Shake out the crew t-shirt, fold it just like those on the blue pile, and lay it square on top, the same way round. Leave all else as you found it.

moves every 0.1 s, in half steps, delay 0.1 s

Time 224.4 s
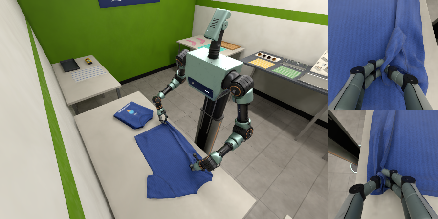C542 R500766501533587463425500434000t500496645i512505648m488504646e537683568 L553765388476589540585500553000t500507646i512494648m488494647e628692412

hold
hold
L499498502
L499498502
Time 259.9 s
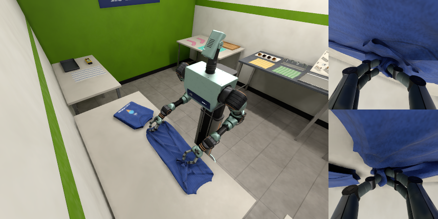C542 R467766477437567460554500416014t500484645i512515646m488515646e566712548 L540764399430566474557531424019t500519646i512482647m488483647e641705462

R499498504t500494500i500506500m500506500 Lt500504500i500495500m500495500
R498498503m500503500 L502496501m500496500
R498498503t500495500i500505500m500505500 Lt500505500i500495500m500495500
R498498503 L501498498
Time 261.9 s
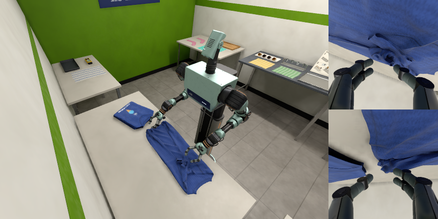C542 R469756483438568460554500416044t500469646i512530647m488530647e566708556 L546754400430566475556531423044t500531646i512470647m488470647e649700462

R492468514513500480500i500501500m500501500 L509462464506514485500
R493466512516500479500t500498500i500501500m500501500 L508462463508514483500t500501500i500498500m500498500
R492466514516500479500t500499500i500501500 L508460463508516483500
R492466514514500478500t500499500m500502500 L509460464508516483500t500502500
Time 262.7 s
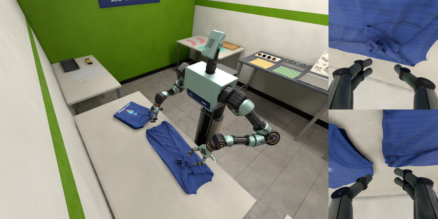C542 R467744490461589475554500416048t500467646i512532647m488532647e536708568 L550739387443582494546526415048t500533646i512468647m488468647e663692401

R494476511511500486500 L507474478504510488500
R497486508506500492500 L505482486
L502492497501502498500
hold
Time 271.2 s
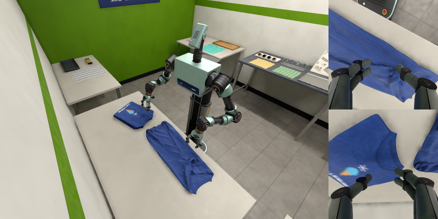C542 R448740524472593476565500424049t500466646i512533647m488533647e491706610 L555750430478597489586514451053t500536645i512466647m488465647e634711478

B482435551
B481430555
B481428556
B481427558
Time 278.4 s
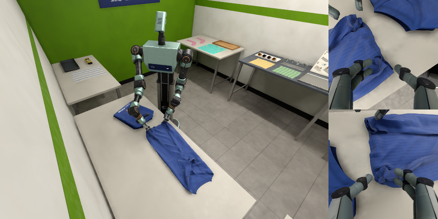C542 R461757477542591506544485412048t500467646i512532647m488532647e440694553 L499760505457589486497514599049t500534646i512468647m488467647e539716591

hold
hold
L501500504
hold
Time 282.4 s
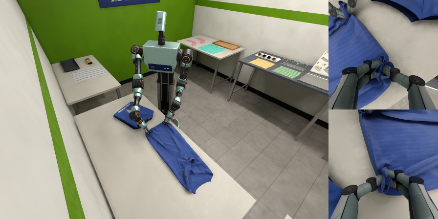C542 R462770476543590505544483412003t500492639i512511642m488514643e437689547 L499771504456589486497514599002t500508639i512489643m488488642e541716590

R503504503t500485506i500511504m500507503 Lt500515506i500490504m500491504
R503504503t500487506i500509504m500506504 L500504498t500513506i500492504
Rt500491504i500505502m500507504 Li500495502m500491504
R502504502t500499502i500499501m500503504
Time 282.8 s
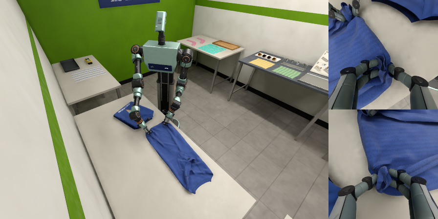C542 R462770476543590505544483412021t500479645i512519646m488516644e437688547 L499771504456589486497514599020t500520645i512481647m488485644e541716589

R502504502t500508497i500494498m500498500 L500506498t500494498i500506498m500501501
R502504502t500519492i500486495m500491497 Lt500485494i500513496m500508498
Rt500527487i500479492m500483494 L500504498t500476489i500520493m500515495
R502504502t500522489i500482493m500483494 L500504500502500500500t500476487i500520491m500518493
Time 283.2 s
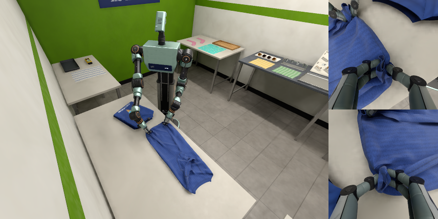C542 R463770475543590505544483412002t500492641i512509643m488513644e437686546 L498771503456589486497514599003t500509641i512490644m488488643e541716589

Rt500518491i500486494m500483494 L500504500t500482490i500516493m500517494
Ri500486494m500483493
R501504504t500519490i500485494m500482493 L500504500t500482490i500516493
Ri500485493 Lt500481490i500517493
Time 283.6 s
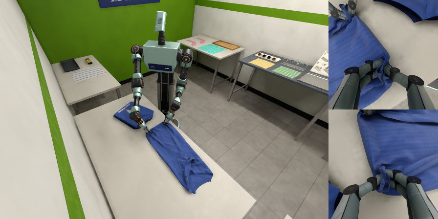C542 R463770475543590505544483412001t500492641i512508643m488512644e437685545 L498771502456589486497514599001t500508641i512490644m488491643e541716588

R501504504t500519489 L500506500m500516494
R501504504t500520488i500485492m500481492 L500506500i500517492
R503504503 Lt500480489
L500506500i500517492
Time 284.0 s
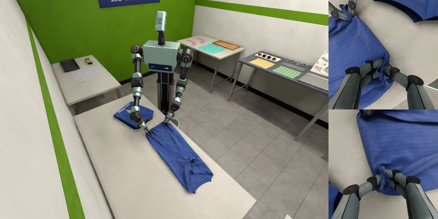C542 R463770474543590505544483412000t500492641i512507644m488511644e437683543 L498771502456589486497514599000t500508642i512491644m488492643e541716587

R501502504
R501502504 Lm500516493
R501504504t500520489 Li500518491
Lt500479488
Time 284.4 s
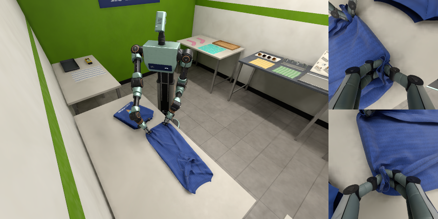C542 R463770474543590505544484412000t500492642i512507644m488511644e437683543 L498771502456589486497514599000t500508642i512491644m488492643e541716587

R501504504
hold
hold
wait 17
R501496504 L502496500
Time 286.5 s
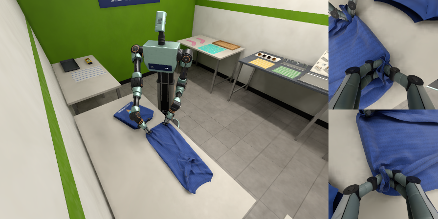C542 R463770474543590505544484412000t500492642i512507644m488511644e436682543 L498771502456589486497514599000t500508642i512491644m488492643e541716587

R499486504 L502488502
R498480502i500484493 L504480499
R498476502t500521488 L504476501t500484492i500514494m500513495
R500474502499500496500i500484492 L505474503498498502500t500489495i500509496m500508497
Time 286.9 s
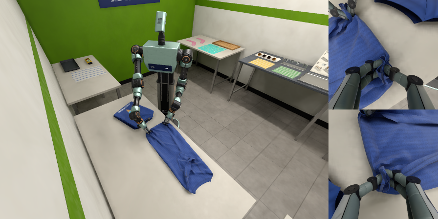C542 R463768474543590505544484412000t500492642i512507644m488512645e438687546 L499768501456589487497513599000t500508642i512491644m488491644e542716587

R500474502496500493500m500480491 L505474503497494507500t500493498i500506498m500505499
R500476500494498491500i500484492 L506474501498492509500
R500476500494498493500 L506474499496492509500m500506498
R500476498496498493500 L506476499496494509500t500492497i500507498
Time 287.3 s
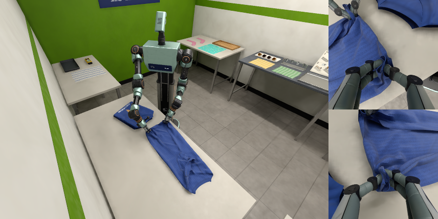C542 R463763474546589503544480412000t500492642i512507644m488512645e438690548 L500764501454587484494514599001t500509643i512491645m488490645e544716588

R500476498496500491500 L506476501496494509500i500508497m500508497
R500476498496500491500 L506476501497492507500t500491496
R502476500496500493500 L506476501497492507500
R500484500497498495500 L502484502
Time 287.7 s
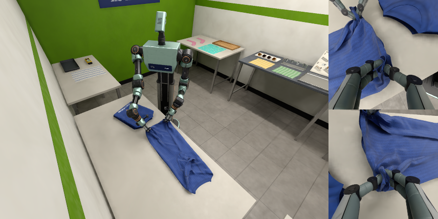C542 R463758472552586501543475413000t500492642i512507644m488511645e437692550 L501758501449584479487516598001t500509643i512491645m488490645e549716591

hold
hold
hold
L500498502
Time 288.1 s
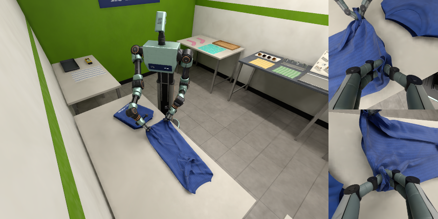C542 R463757472553585500543473414000t500492642i512507644m488512645e437692550 L501757501448583478486516598001t500509643i512491645m488490645e549716591

hold
hold
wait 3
R502480500 L502482498
R503464495 L503464495
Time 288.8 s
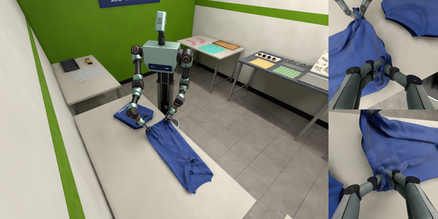C542 R463756472553585500543473414000t500492642i512507644m488511645e437692550 L502756501448583478486516598001t500509643i512491645m488490645e550716590

R505454493 L505454493
R505454493 L505456493
R505454493 L504456491
R503456493 L505456493
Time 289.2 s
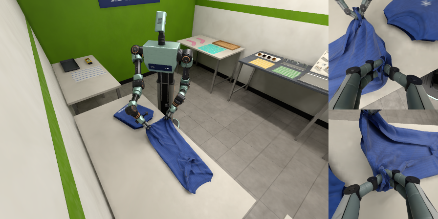C542 R464748470553585500543473414000t500492642i512507644m488511645e438691550 L503748499449583478486517598001t500509643i512491645m488490645e551716588

R503454493 L505456493
R503454493 L505456493
R505454493 L503456493
R503458495 L503458493
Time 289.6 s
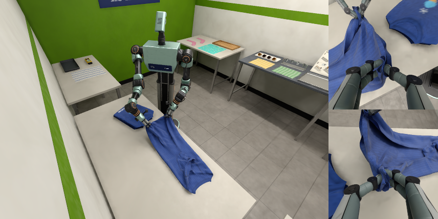C542 R464739468553585500543473414000t500493642i512507644m488512645e439689548 L504740497449583478486517598001t500509643i512491645m488490645e552717583

R502472498 L502474498
L500488500
hold
hold
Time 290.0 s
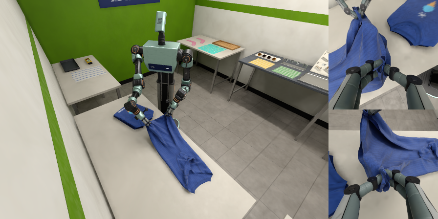C542 R465735467553585500543473414000t500493642i512507644m488511645e439688547 L504735496448583478486517598001t500509643i512491645m488490645e553717580

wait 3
B501501500
B505506500
B511512500
B518520500
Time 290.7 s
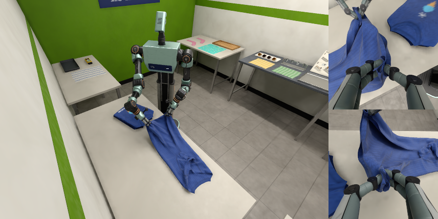C542 R465735467553585500543473414000t500493642i512507644m488511645e440688545 L504735495449583478486517598001t500509643i512491645m488490645e554717578

B524527500
R505500497 B530533500
L506500499 B535538500
B540544500
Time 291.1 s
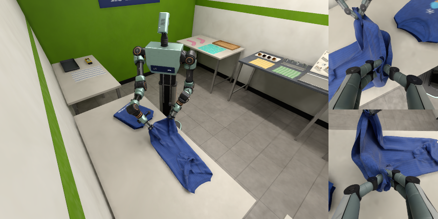C542 R473735456553585500543473414000t500493642i512507644m488511645e447688535 L512735484449583478486517598001t500509643i512491645m488490645e561717568

B543547500
B546550501
B547552501
B549555500
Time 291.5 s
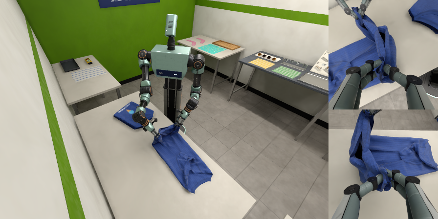C542 R487735434553585500543473414000t500493642i512507644m488512645e461688514 L526735463449583478486517598001t500509643i512491645m488490645e575717547

B551556500
B550555500
B547552501
B545550500
